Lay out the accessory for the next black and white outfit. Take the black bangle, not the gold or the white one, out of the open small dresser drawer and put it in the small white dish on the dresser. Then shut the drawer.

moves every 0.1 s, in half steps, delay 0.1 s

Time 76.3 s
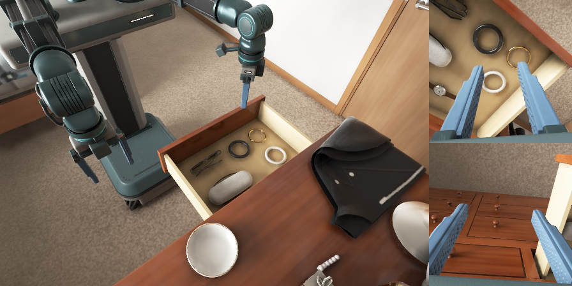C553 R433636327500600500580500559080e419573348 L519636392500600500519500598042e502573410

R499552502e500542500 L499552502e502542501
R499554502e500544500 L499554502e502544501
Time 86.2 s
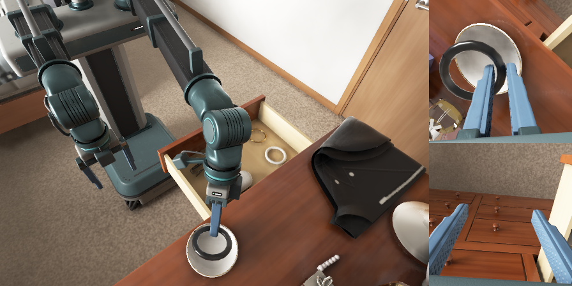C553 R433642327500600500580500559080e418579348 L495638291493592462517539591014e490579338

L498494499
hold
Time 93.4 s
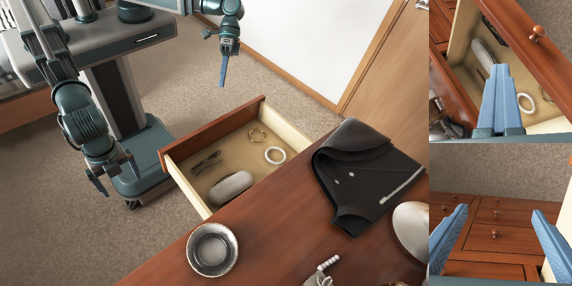C553 R433656328500600500580500559080e419592348 L501639411485572433512569571000e488592465

R497552500e500542500 L499546502e500542500
R499554502e500542500 L499548502e501542498
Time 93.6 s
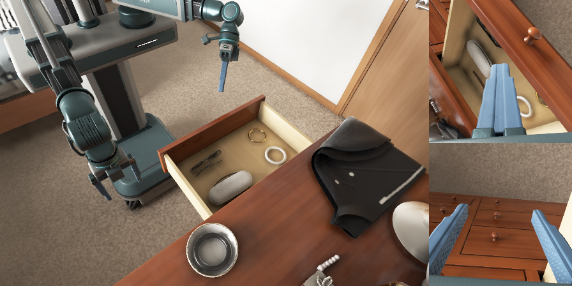C553 R433662327500600500580500559080e418599348 L501645411485572433512569571000e488599465

R499554502e500544500 L499548502e500544500
R500552500e500542500 L499546502e500542500
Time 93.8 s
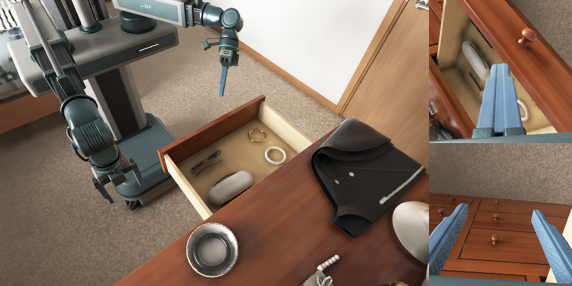C553 R433666328500600500580500559080e418602348 L501649411485572433512569571000e488602465

R500554500e500542500 L499546502e500542500
R499554502e499544502 L499548502e500544500
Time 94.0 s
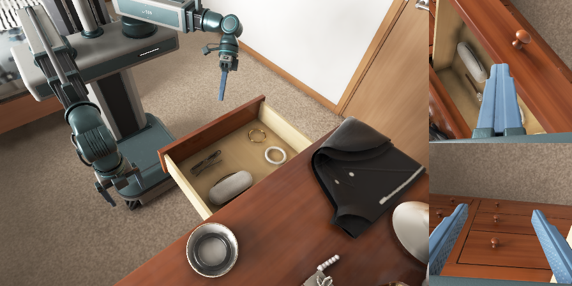C553 R433670327500600500580500559080e419607348 L501653411485572433512569571000e488607465

R499554502e499544502 L499548502e500544500
R499554502e499542502 L499546502e500542500
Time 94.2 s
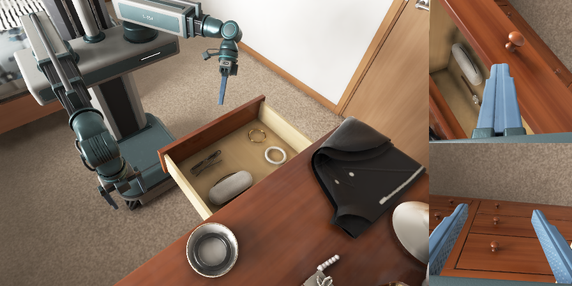C553 R433676327500600500580500559080e419612348 L501658411485572433512569571000e488612465

R499554502e499544502 L499548502e500544500
R499550502e499544502 L499544502e500544500
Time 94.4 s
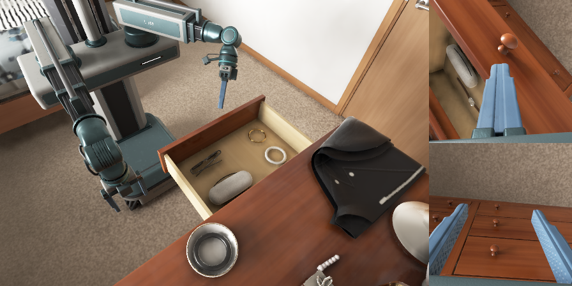C553 R433681328500600500580500559080e419617348 L501663411485572433512569571000e488617465

R499540502e499542502 L499534502e501542506
R499526502e499530502 L499522502e499530504
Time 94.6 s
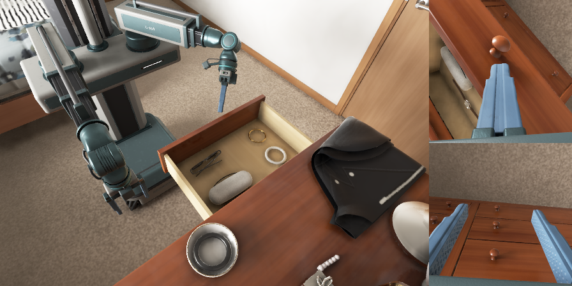C553 R433685328500600500580500559080e419622348 L501668411485572432512570571000e488622465

R499508502 Le500512500
hold
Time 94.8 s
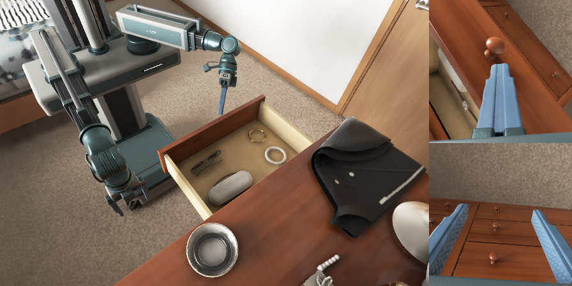C553 R433688328500600500580500559080e419625348 L501670411484571431512570570000e488625465

hold
hold
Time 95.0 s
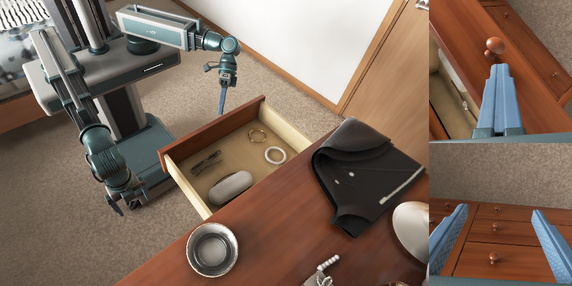C553 R433688328500600500580500559080e419625348 L501670411484571431512570570000e488625465

L503498492500500497500
L508498486498498496500
L514498481499498494500
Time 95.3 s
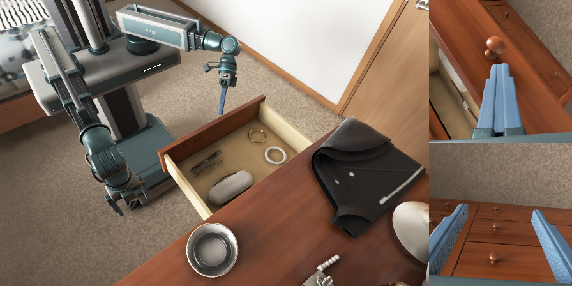C553 R433688328500600500580500559080e419625348 L502670410485571431513570570000e488625464

L521498476498496493500
L527498465497496490500
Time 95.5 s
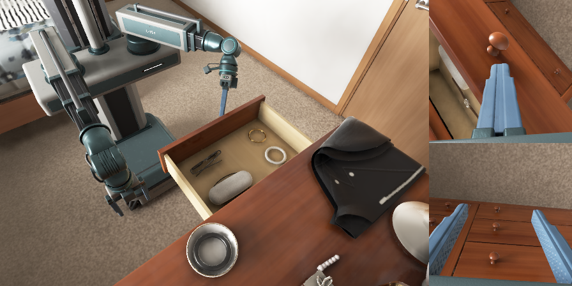C553 R433688328500600500580500559080e419625348 L503670408487571431513570570000e489625463

L531498456498496489500
L541498446498494486500
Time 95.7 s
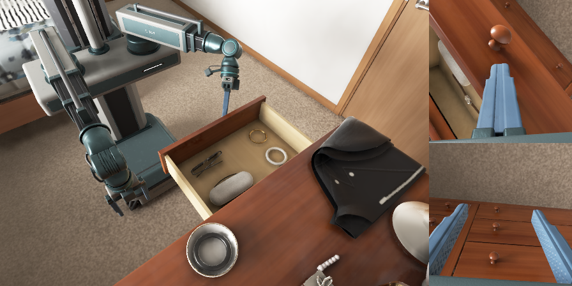C553 R433688328500600500580500559080e419625348 L507670404491571430515570570000e491625458

L547498438498492483500
L551498436499492482500
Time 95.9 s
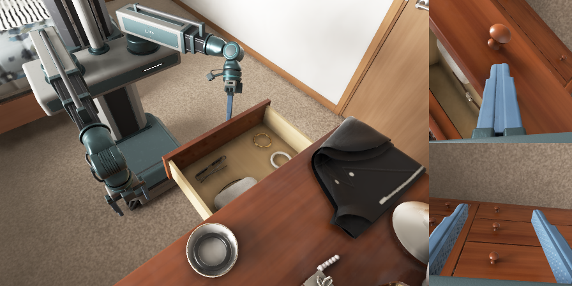C553 R433688328500600500580500559080e419625348 L510670399495571430517569570000e491625456

L550498437500492483500
L549498439500494483500
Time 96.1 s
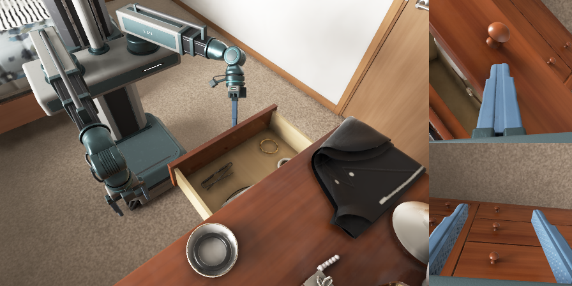C553 R433688328500600500580500559080e419625348 L515670392502572430520568571000e493625450

L550496437500494483500
R500498500 L549496439501492486500
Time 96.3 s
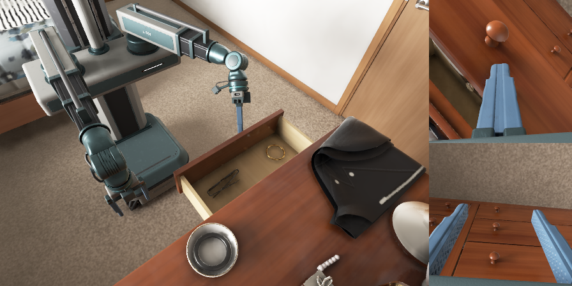C553 R433688328500600500580500559080e419625348 L522671383510572431523566572000e496625440

L547496441502492484500
L548496443503494482500
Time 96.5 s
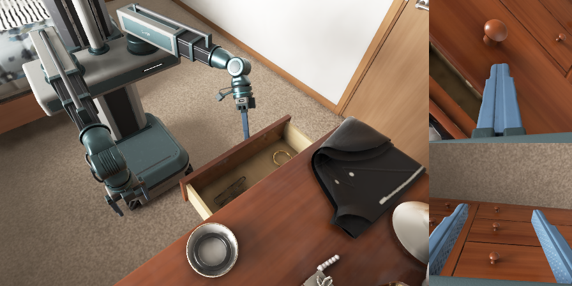C553 R433688327500600500580500559080e419625348 L527671377516572432524564573000e498625433

L548496443502494484500
R499498502 L546496442504492485500
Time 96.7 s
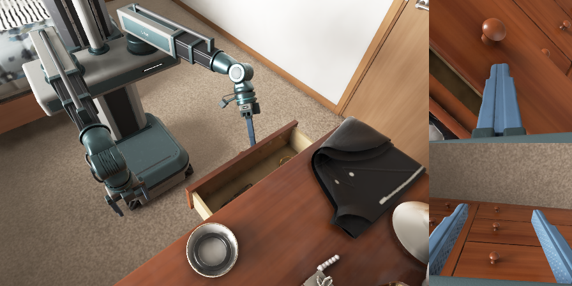C553 R433688327500600500580500559080e419625348 L532671370522572434527561575000e500625426

L546496442505492484500
L549496439506494485500
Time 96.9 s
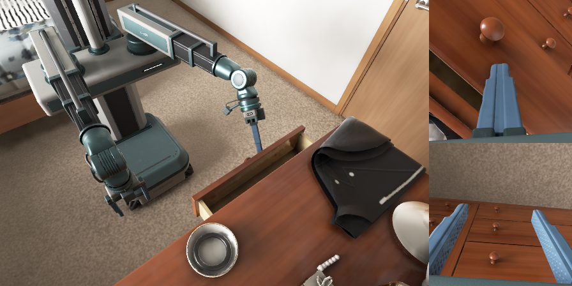C553 R433688328500600500580500559080e419625348 L537670364528572436528558577000e502625419

L551496436506494485500
L546496442506494485500
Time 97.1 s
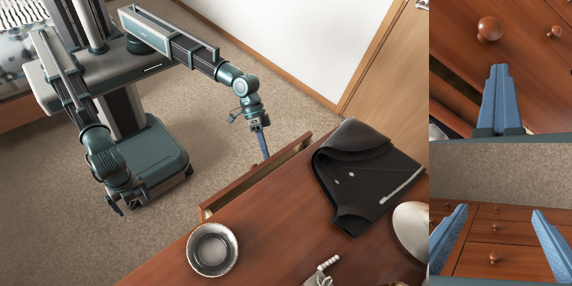C553 R433688328500600500580500559080e419625348 L541670358532572438529555578000e503625415

L538496453507494488500
L528496463503496492500
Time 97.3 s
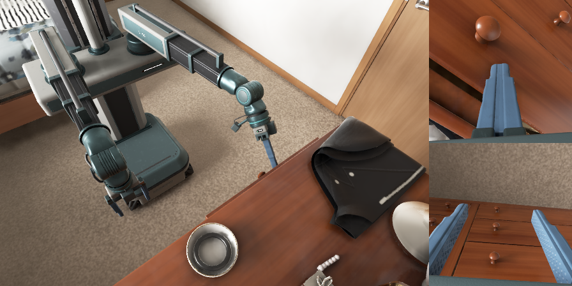C553 R433688327500600500580500559080e419625348 L546670352538571441530551581000e505625407

L522496471502498494500
L516496479
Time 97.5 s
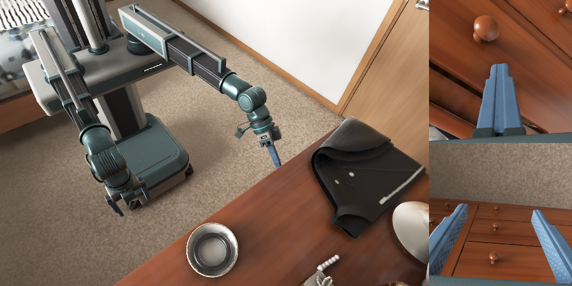C553 R433688327500600500580500559080e419625348 L549670347541571443530548582000e507625402

L511496486
L507496490
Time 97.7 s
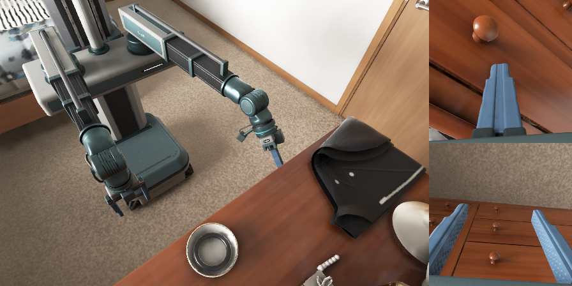C553 R433688328500600500580500559080e418625348 L552670344542571444530547583000e509625398

L505496494
L502496497
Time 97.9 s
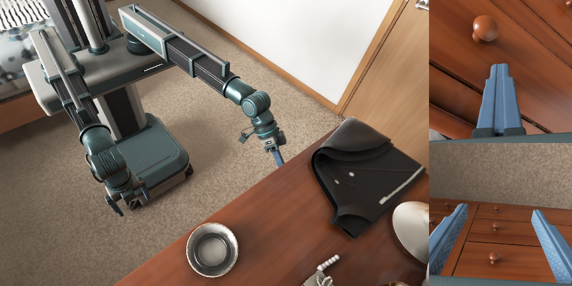C553 R433688328500600500580500559080e418625348 L553670343542571444530547583000e509625397

L503496500
hold
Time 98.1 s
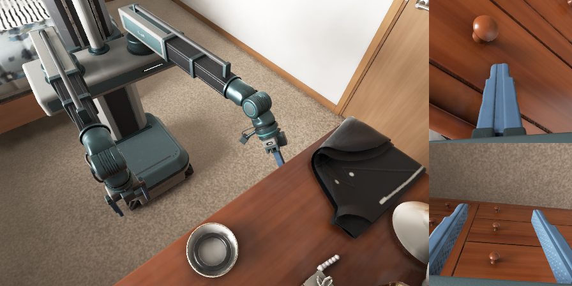C553 R433688328500600500580500559080e418625348 L553670343542571444530547583000e510625397

hold
L495496506
L489496514
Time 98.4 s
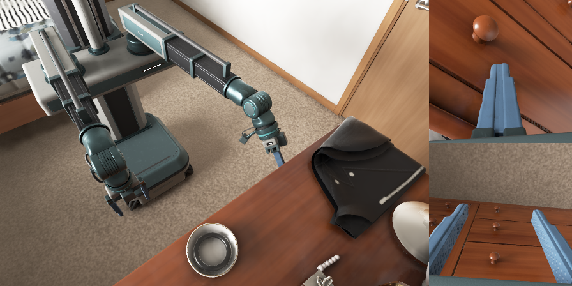C553 R433688328500600500580500559080e418625348 L553670343542571444531547583000e510625397

L480496527
L471496538500500500540
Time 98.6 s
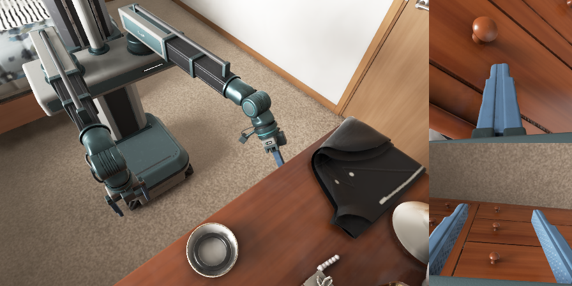C553 R433688327500600500580500559080e418625348 L552670344542571444530547583000e509625398

L461496551500500500540
L454496558500500500540
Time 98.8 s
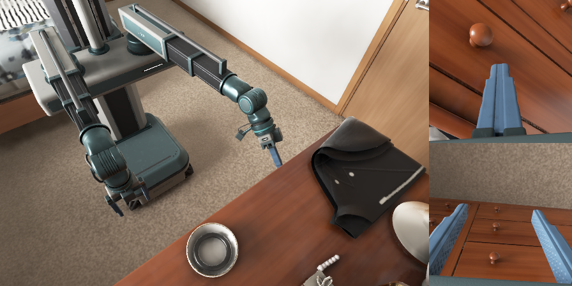C553 R433688327500600500580500559080e418625348 L549670348542571444530547583000e506625402

L455498556500500500540
L463498549500500500540
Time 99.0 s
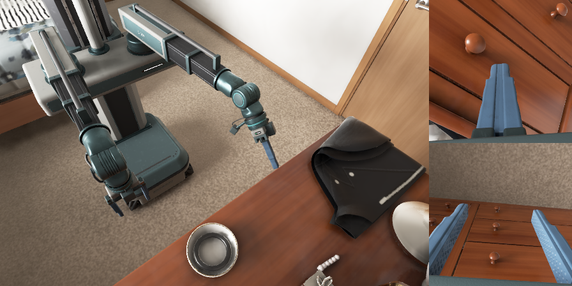C553 R433688327500600500580500559080e418625348 L544670354543571444531547583002e501625408

L473498535500500500540
L484498521500500500540
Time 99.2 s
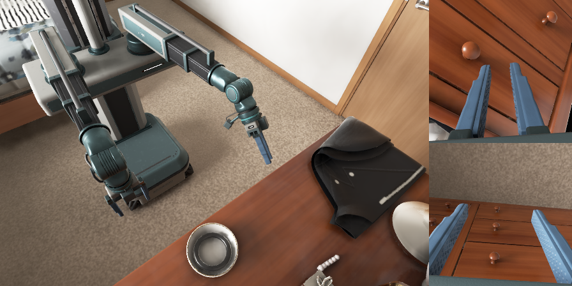C553 R433688328500600500580500559080e418625348 L540670360543571444530547583030e497625413

L493498510500500500535
hold
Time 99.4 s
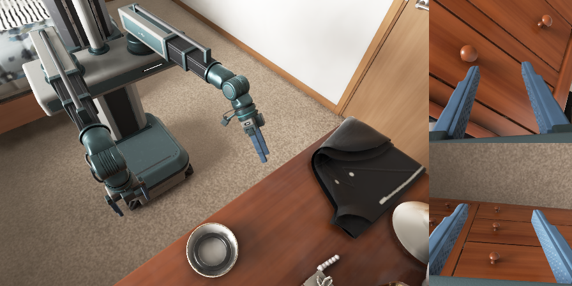C553 R433688328500600500580500559080e418625348 L538670362542571444530547583059e495625416

hold
hold
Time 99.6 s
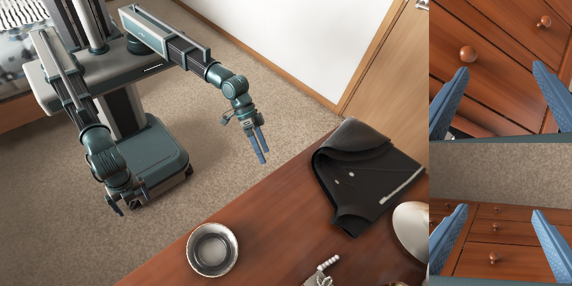C553 R433688327500600500580500559080e418625348 L538670362542571444530547583080e494625416

hold
hold
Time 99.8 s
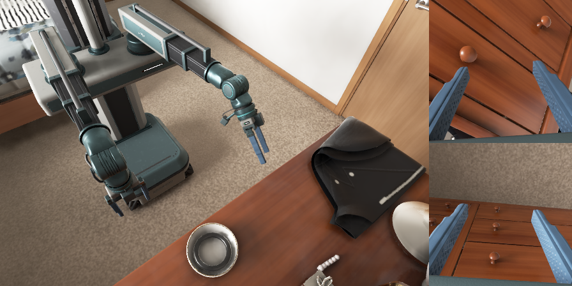C553 R433688327500600500580500559080e418625348 L538670362542571444530547583080e495625416

hold
hold
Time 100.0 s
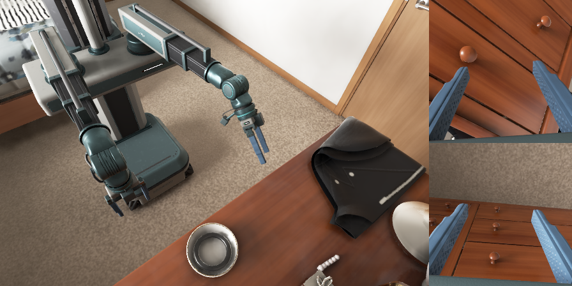C553 R433688328500600500580500559080e418625348 L538670362542571444530547583080e495625416

hold
hold
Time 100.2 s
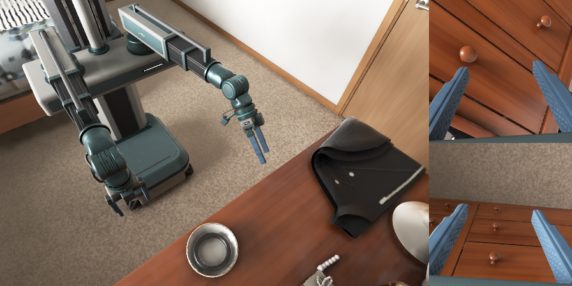C553 R433688328500600500580500559080e418625348 L538670362542571444530547583080e495625416

hold
hold
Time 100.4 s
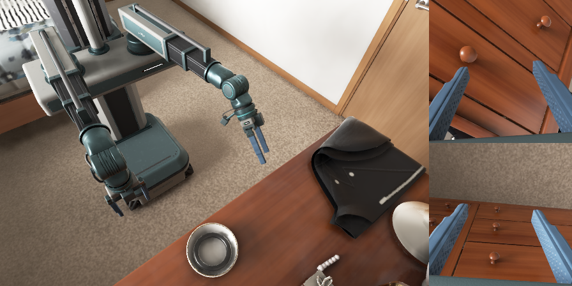C553 R433688328500600500580500559080e418625348 L538670362542571444530547583080e495625416

done
